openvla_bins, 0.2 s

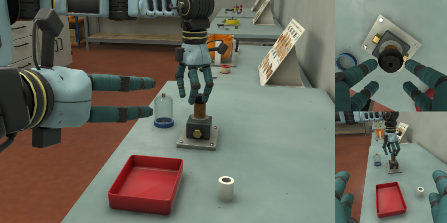R -90 -26 485, 35 -10 93, 93 13 -34, 112, tips 19 -66 131, 19 66 131, -19 66 131, -19 -66 131. L 66 -42 909, 1 93 36, 37 33 -87, 37, tips 18 26 131, 19 -27 131, -19 -26 131, -19 26 131. Base. Camera 410, 0 -93 -35

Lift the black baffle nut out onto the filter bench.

128 128 128 128 128 128 255 128 128 128 128 128 128 128 128 128 128 128 128 129 125 134 128 208 157 85 128 128 128 128 128 128 128 128 128 128 128 128 128 128 128
